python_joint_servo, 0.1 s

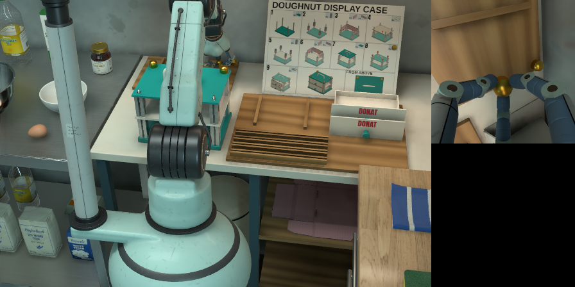R joints -3 39 82 -7 26 52, 675 31 84, 44 -2 -90, 66 -68 33, 19, tips 0 -17 146, 15 9 146, -16 10 146. Torso joints 280. Base. Camera -1022 -283 1088, 77 15 -61, 17 -99 -3
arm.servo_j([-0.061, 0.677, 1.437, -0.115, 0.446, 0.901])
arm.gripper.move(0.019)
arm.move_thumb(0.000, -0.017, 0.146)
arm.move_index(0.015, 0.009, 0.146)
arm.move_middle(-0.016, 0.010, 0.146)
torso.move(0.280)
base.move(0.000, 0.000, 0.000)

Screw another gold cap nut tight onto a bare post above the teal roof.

arm.servo_j([-0.062, 0.575, 1.596, -0.148, 0.333, 0.787])
arm.gripper.move(0.004)
arm.move_thumb(0.000, -0.008, 0.142)
arm.move_index(0.004, 0.003, 0.141)
arm.move_middle(-0.004, 0.002, 0.140)
